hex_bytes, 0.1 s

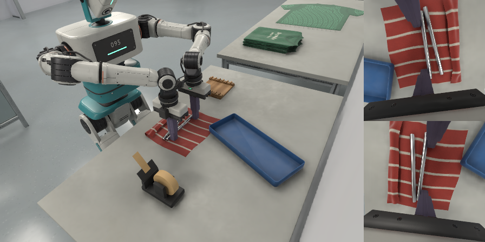R -82 645 697, 0 100 0, 80 0 -60, 0. L 10 644 820, 1 100 0, -80 1 60, 0. Base. Camera 659, -5 63 77, 100 8 0

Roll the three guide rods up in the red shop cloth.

7FA7DC7FF800800800FFF7F48187FF800800800FFF800800800
